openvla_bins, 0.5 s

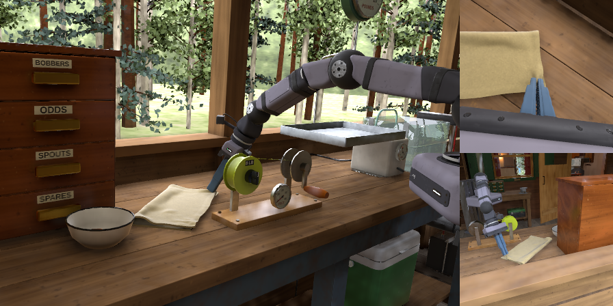R -52 103 1312, -49 80 34, 36 -17 92, 3. Camera 398, 6 -98 -20

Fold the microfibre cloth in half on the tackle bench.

128 128 128 128 126 128 39
